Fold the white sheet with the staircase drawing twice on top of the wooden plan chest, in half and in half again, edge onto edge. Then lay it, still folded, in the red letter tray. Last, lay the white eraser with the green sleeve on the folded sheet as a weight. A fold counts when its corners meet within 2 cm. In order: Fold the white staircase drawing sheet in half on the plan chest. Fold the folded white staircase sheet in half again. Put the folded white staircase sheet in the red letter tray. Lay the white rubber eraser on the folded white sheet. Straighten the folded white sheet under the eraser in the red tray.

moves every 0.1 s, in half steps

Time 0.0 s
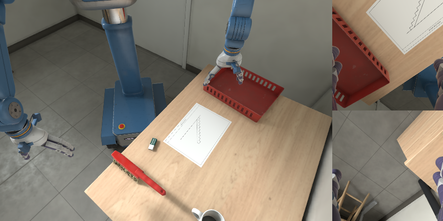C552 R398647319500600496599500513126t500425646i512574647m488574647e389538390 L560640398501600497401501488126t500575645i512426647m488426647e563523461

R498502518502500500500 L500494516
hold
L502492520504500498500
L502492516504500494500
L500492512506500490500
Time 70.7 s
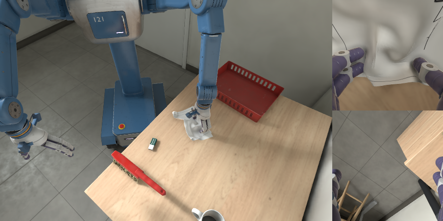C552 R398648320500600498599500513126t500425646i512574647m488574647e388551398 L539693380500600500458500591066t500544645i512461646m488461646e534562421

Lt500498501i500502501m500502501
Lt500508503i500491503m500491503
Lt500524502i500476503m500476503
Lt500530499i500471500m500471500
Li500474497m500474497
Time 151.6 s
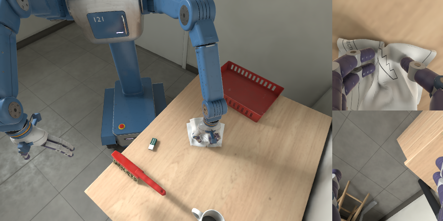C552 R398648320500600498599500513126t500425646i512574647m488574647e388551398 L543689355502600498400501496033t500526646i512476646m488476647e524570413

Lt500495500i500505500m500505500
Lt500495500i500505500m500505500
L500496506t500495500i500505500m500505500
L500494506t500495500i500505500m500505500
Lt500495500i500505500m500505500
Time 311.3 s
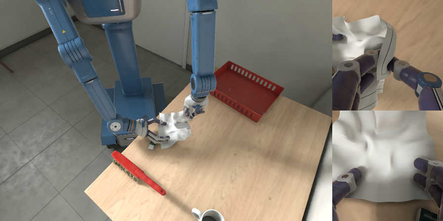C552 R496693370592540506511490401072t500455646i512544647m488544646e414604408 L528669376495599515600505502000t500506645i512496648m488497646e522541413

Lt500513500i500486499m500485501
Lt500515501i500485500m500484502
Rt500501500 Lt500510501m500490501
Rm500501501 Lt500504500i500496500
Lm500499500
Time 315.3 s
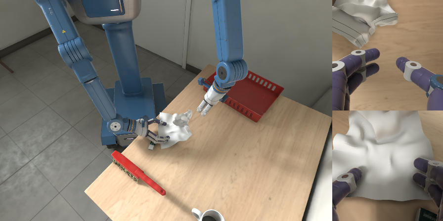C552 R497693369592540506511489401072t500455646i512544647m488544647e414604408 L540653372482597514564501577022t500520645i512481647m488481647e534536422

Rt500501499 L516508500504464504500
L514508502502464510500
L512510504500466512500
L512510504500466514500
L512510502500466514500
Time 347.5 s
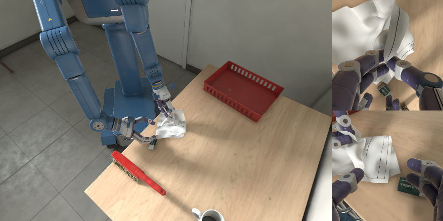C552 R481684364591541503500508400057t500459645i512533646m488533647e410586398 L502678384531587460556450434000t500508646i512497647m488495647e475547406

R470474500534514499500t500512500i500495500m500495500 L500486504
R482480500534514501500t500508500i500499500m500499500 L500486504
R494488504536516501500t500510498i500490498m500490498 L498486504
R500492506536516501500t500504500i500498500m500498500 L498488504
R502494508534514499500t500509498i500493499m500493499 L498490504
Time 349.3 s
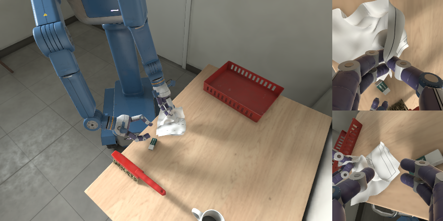C552 R478680363591541504473567431035t500473646i512525647m488526647e409582396 L503675384531587460556450434000t500508646i512497647m488495647e474543407

hold
L498498504
hold
hold
hold
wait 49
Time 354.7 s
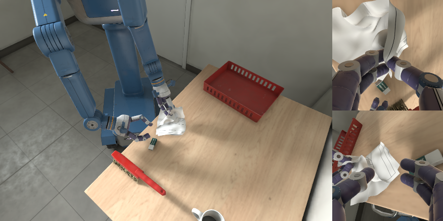C552 R478680363591541504473567431035t500473646i512525647m488526647e409582396 L502675384531587460556450434000t500508646i512497647m488495647e474543407

L506484502500500498500
L514470498500500496500
L516462494502498494500
L514464490502498494500
L510464486500498492500
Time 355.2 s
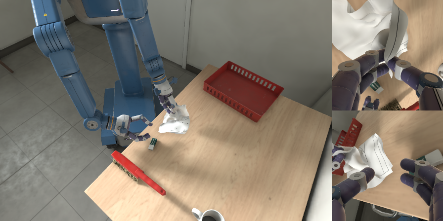C552 R478680363591541504473567431035t500473646i512525647m488526647e409582396 L506668382534586462555449434000t500508646i512497647m488495647e474537409

L508470486498498492500
L504480492
L502492500500500498500
hold
hold
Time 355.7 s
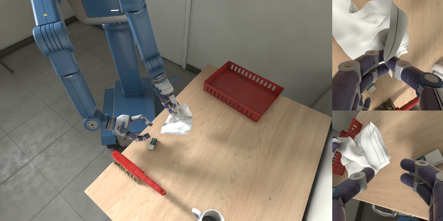C552 R478680363591541504473567431035t500473646i512525647m488526647e409582396 L507664379537585462553447434000t500508646i512497647m488495647e473534411

L498498506
hold
hold
hold
hold
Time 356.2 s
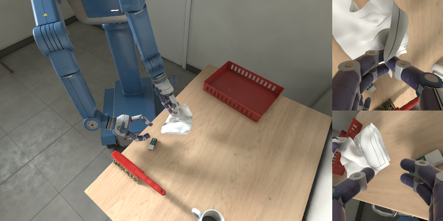C552 R478680363591541504473567431035t500473646i512525647m488526647e409582396 L507664379537585462553447434000t500508646i512497647m488495647e473534411

hold
hold
hold
hold
hold
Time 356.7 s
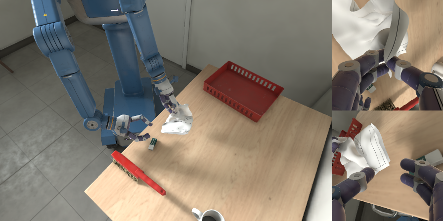C552 R478680363591541504473567431035t500473646i512525647m488526647e409582396 L507664379537585462553447434000t500508646i512497647m488495647e473534411

hold
hold
hold
hold
hold
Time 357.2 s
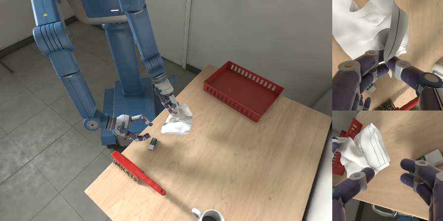C552 R478680363591541504473567431035t500473646i512525647m488526647e409582396 L507664379537585462553447434000t500508646i512497647m488495647e473534411

hold
hold
hold
hold
hold
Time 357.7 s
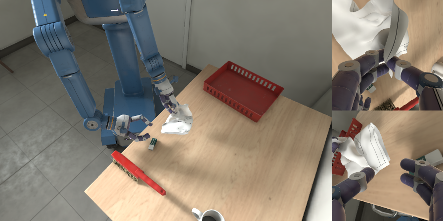C552 R478680363591541504473567431035t500473646i512525647m488526647e409582396 L507664379537585462553447434000t500508646i512497647m488495647e473534411

hold
hold
hold
hold
hold
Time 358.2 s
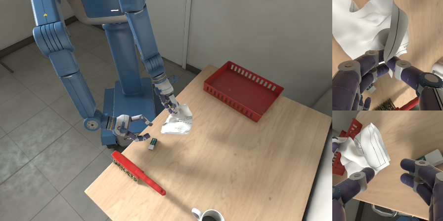C552 R478680363591541504473567431035t500473646i512525647m488526647e409582396 L507664379537585462553447434000t500508646i512497647m488495647e473534411

hold
hold
hold
hold
hold
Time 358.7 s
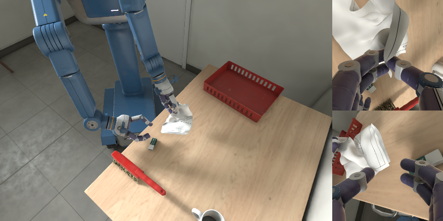C552 R478680363591541504473567431035t500473646i512525647m488526647e409582396 L507664379537585462553447434000t500508646i512497647m488495647e473534411

hold
hold
hold
hold
hold
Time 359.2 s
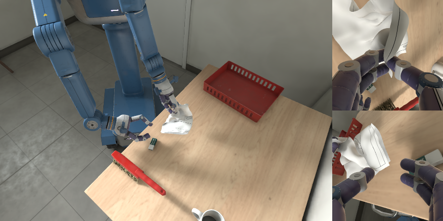C552 R478680363591541504473567431035t500473646i512525647m488526647e409582396 L507664379537585462553447434000t500508646i512497647m488495647e473534411

hold
hold
hold
hold
hold
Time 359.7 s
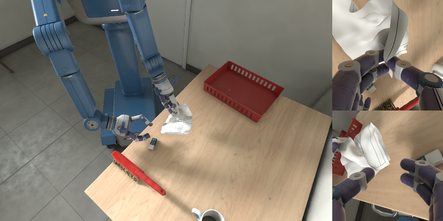C552 R478680363591541504473567431035t500473646i512525647m488526647e409582396 L507664379537585462553447434000t500508646i512497647m488495647e473534411

hold
hold
hold
hold
hold
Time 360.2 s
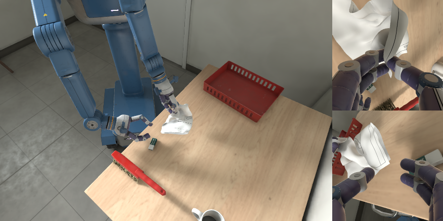C552 R478680363591541504473567431035t500473646i512525647m488526647e409582396 L507664379537585462553447434000t500508646i512497647m488495647e473534411

hold
hold
hold
hold
hold
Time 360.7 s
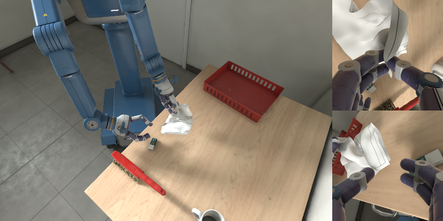C552 R478680363591541504473567431035t500473646i512525647m488526647e409582396 L507664379537585462553447434000t500508646i512497647m488495647e473534411

hold
hold
hold
hold
hold
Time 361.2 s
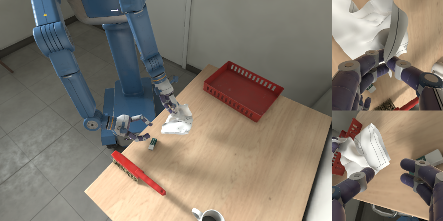C552 R478680363591541504473567431035t500473646i512525647m488526647e409582396 L507664379537585462553447434000t500508646i512497647m488495647e473534411

hold
hold
hold
hold
hold
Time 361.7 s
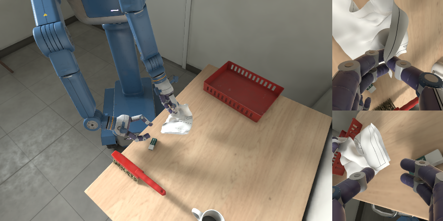C552 R478680363591541504473567431035t500473646i512525647m488526647e409582396 L507664379537585462553447434000t500508646i512497647m488495647e473534411

hold
hold
hold
hold
hold
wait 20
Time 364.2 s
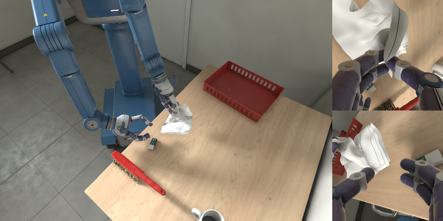C552 R478680363591541504473567431035t500473646i512525647m488526647e409582396 L507664379537585462553447434000t500508646i512497647m488495647e473534411

hold
hold
hold
hold
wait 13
R504494508510508496500 L500486504
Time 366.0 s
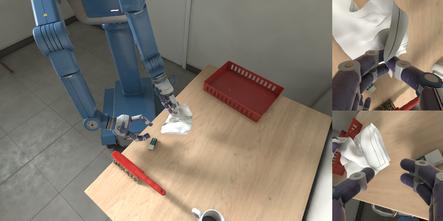C552 R478680363591541504473567431035t500473646i512525647m488526647e409582396 L507664379537585462553447434000t500508646i512497647m488495647e473534411

R510494512522514494500 L502474502
R514494514526516494500 L502468502
R514492512524516494500 L502468502
R512492512524516494500 L502470500
R512492512524516494500 L500472500
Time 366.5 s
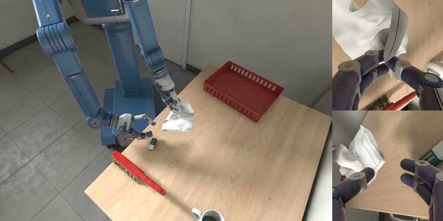C552 R481679365593536498468582453035t500473646i512525647m488526647e410583397 L508656378537585462553447434000t500508646i512497647m488495647e473527414

R508494510514510496500 L498482504
L498492506
hold
hold
hold
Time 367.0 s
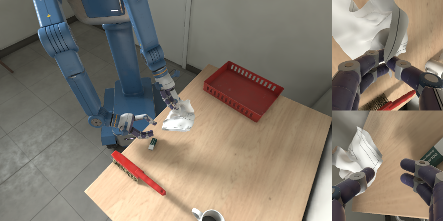C552 R482679365594535497467585458035t500473646i512525647m488526647e411583397 L508655378537585462553447434000t500508646i512497647m488495647e472525415

hold
hold
hold
hold
hold
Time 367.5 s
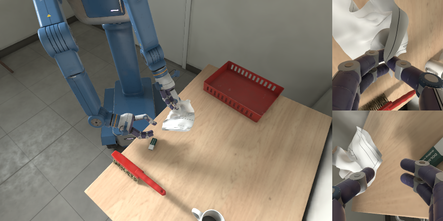C552 R482679365594535497467584458035t500473646i512525647m488526647e411583397 L508655378537585462553447434000t500508646i512497647m488495647e472525415

hold
hold
hold
hold
hold
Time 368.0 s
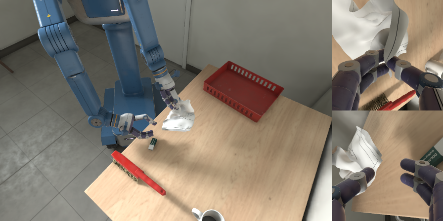C552 R482679365594535497467584458035t500473646i512525647m488526647e411583397 L508655378537585462553447434000t500508646i512497647m488495647e472525415

hold
hold
hold
hold
hold
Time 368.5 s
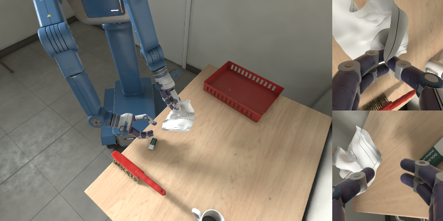C552 R482679365594535497467584458035t500473646i512525647m488526647e411583397 L508655378537585462553447434000t500508646i512497647m488495647e472525415

hold
hold
hold
hold
hold
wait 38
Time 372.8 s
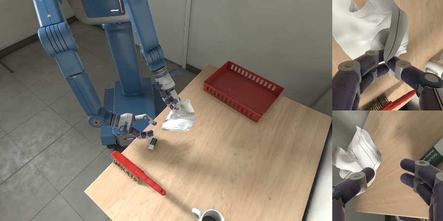C552 R482679365594535497467584458035t500473646i512525647m488526647e411583397 L508655378537585462553447434000t500508646i512497647m488495647e472525415

hold
hold
hold
hold
hold
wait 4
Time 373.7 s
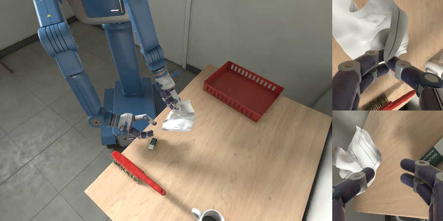C552 R482679365594535497467584458035t500473646i512525647m488526647e411583397 L508655378537585462553447434000t500508646i512497647m488495647e472525415

hold
hold
hold
hold
hold
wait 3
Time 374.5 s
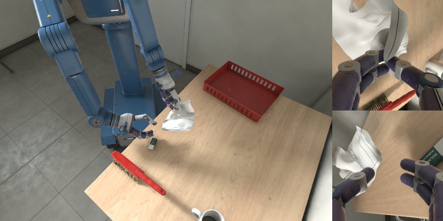C552 R482679365594535497467584458035t500473646i512525647m488526647e411583397 L508655378537585462553447434000t500508646i512497647m488495647e472525415

hold
hold
hold
hold
hold
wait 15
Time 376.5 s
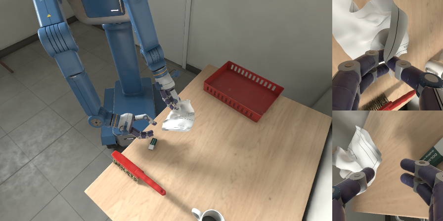C552 R482679365594535497467584458035t500473646i512525647m488526647e411583397 L508655378537585462553447434000t500508646i512497647m488495647e472525415

hold
hold
hold
hold
hold
hold
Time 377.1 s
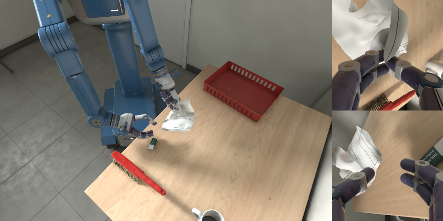C552 R482679365594535497467584458035t500473646i512525647m488526647e411583397 L508655378537585462553447434000t500508646i512497647m488495647e472525415

hold
hold
hold
hold
hold
hold
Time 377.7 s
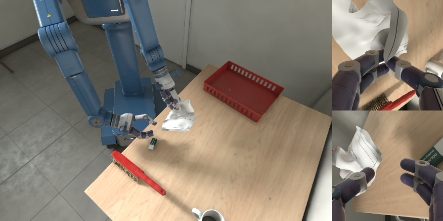C552 R482679365594535497467584458035t500473646i512525647m488526647e411583397 L508655378537585462553447434000t500508646i512497647m488495647e472525415

hold
hold
hold
hold
hold
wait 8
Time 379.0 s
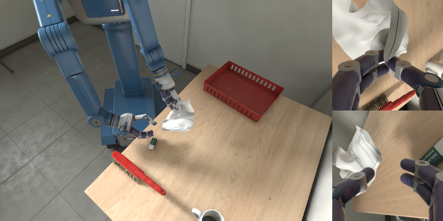C552 R482679365594535497467584458035t500473646i512525647m488526647e411583397 L508655378537585462553447434000t500508646i512497647m488495647e472525415

hold
hold
hold
hold
hold
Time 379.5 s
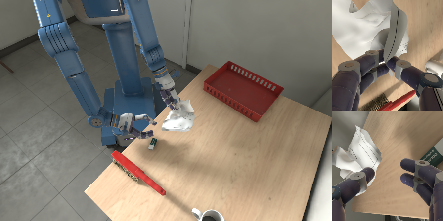C552 R482679365594535497467584458035t500473646i512525647m488526647e411583397 L508655378537585462553447434000t500508646i512497647m488495647e472525415

hold
R522496510500498494500
R542498513500496488500
R552498515500496488500
R550494513500498490500
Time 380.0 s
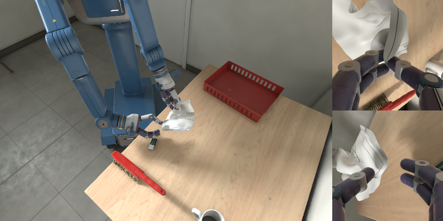C552 R491680366596528499474586457036t500473646i512526647m488526647e413589400 L509655378537585462553447434000t500508646i512497647m488495647e472525415

R546490513500498494500
R536490511500498496500
R520490510
R504492510
hold
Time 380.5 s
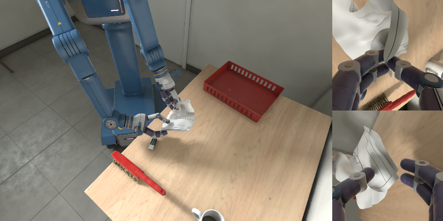C552 R497679367597526500477587457036t500473646i512526647m488526647e416593403 L509655378537585462553447434000t500508646i512497647m488495647e472525415

hold
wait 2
Rt500501500i500499500m500498500
Rt500505500i500495500m500494500
hold
Rt500505500i500495500m500494500
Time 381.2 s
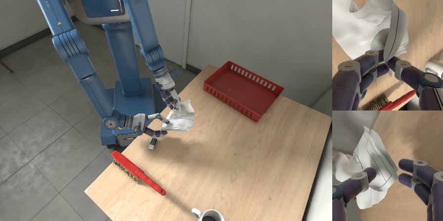C552 R497679367597526500476587457028t500477646i512522647m488522647e416593403 L508655378537585462553447434000t500508646i512497647m488495647e472525415

Rt500505500i500495500m500494500
Rt500505500i500495500m500494500
Rt500505500i500495500m500494500
Rt500505500i500495500m500494500
Rt500505500i500495500m500494500
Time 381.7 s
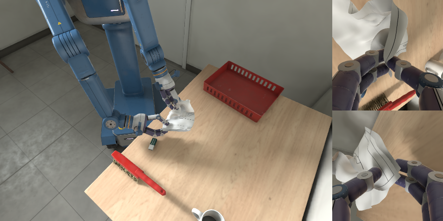C552 R497679367597526500476587457013t500484646i512515647m488513647e416593403 L508655378537585462553447434000t500508646i512497647m488495647e472525415

Rt500505500i500495500m500494500
Rt500505500i500495500m500494500
Rt500505500i500495500m500494500
Rt500505500i500495500m500494500
Rt500505500i500495500m500493499
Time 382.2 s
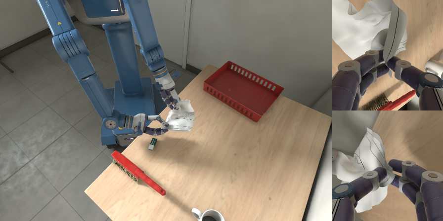C552 R497679367597526500476587457000t500491646i512509647m488506648e416593403 L508655378537585462553447434000t500508646i512497647m488495647e472525415

Rt500506500i500494500
Rt500505499i500493499
Rt500504498i500497498m500496498
Rt500512494i500491495m500489495
Rt500519490i500486493m500483492
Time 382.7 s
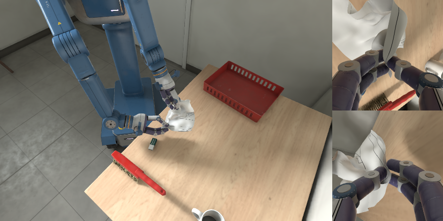C552 R497679367597526500477587457000t500492647i512507647m488505648e416593403 L508655378537585462553447434000t500508646i512497647m488495647e472525415

Rt500523487i500482491m500480490
Rt500522488
hold
Ri500485493
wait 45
L498500508
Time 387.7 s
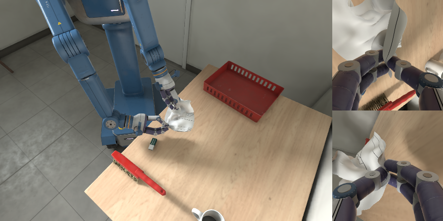C552 R497679367597526500477587457000t500493646i512503647m488503648e416593403 L508655378537585462553447434000t500508646i512497647m488495647e472525415

R498492504504502500500 L498506516498506496500t500482491i500515493m500512494
R498492500508504500500 L498514524496512494500t500479489i500517491m500514493
R498490498508504500500m500482491 L496516528494516494500
R498490498508506502500 L496518528496516496500
R498490498508506502500 L496518530496516496500
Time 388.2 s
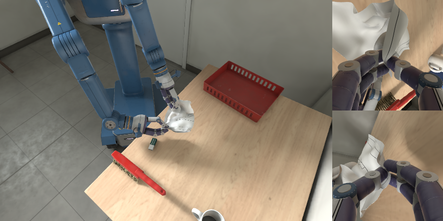C552 R497679365596527498474589463000t500493646i512503646m488503648e415593403 L508659382536582455544443431000t500507646i512497647m488496646e473530412

R500490498508506500500 L496520530494516494500m500514493
R498490498508506500500 L494520530494516492500
R496490498508506502500 L494518528496514492500
R498490496510506502500 L494518528496516492500
R500490498510506502500 L494520528496516492500
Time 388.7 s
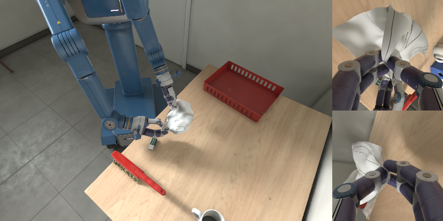C552 R497678362596528496472591471000t500493646i512502646m488503647e416592403 L507664388533578447530438428000t500507646i512497648m488496646e475539408

R498490498508506500500 L494520528496514490500
R498490496508508500500 L494520528496514490500
R496490496508508502500 L494520530496514490500
R496488496508506502500 L494520530496514490500
R498488496508506500500 L494520528496514490500
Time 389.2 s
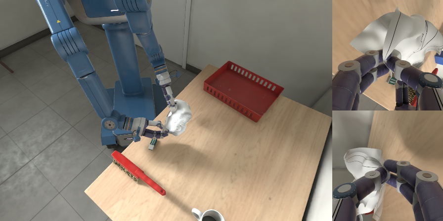C552 R497678359595530493469593480000t500493646i512503647m488503647e416591402 L506669394532572439514433427000t500507646i512497648m488496646e477552405

R498490496508506500500 L496516524496510492500t500479489
L498510520498506496500
R496490502502504500500
hold
hold
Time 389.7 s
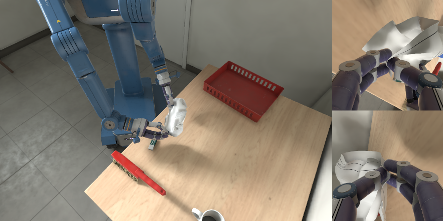C552 R497678358595531491468593485000t500493646i512503647m488503647e416590402 L505672396530570436507431428000t500507646i512498647m488496646e479558404

R496492506500500500500
L500498506
hold
hold
hold
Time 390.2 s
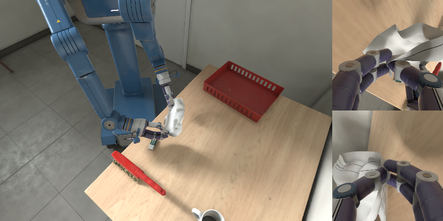C552 R497678357595531491468593485000t500493646i512503647m488503647e416590402 L505672397530570436507431428000t500507646i512498647m488496646e479558404

hold
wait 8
L498504502500498498500t500480489
L496510498t500482490i500514492m500513494
L496514494502498498500t500483491i500514493m500512495
L496514494i500513494m500511495
